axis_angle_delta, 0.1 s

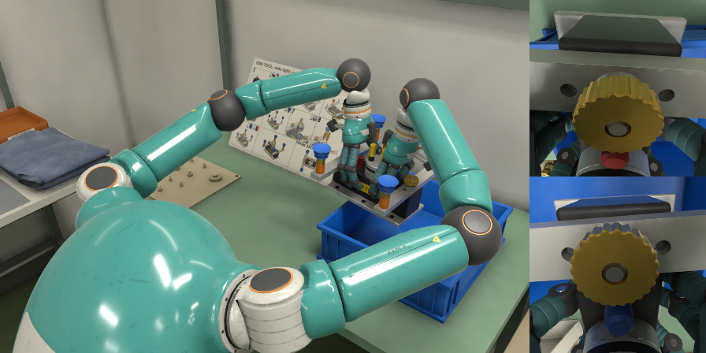R 554 -141 165, 0 19 -98, -100 4 0, 49, tips 0 -33 145, 12 34 147, -12 34 146. L 557 -72 170, -1 -18 -98, 100 -4 0, 49, tips 0 32 145, 12 -34 146, -12 -34 146. Camera -286 -602 774, 60 61 -52, 69 -72 -4

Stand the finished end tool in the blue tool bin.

right position: 1.4 -3.6 0.5; rotation: 0.38 -0.52 0.77 0.9; gripper: 3.5; thumb: 0.0 3.3 -1.2; index: 0.0 -2.8 -0.8; middle: 0.0 -2.7 -0.8
left position: 1.3 -4.0 0.1; rotation: -0.57 -0.47 0.67 0.9; gripper: 3.4; thumb: 0.0 -3.3 -1.3; index: 0.0 2.7 -0.7; middle: 0.0 2.6 -0.7
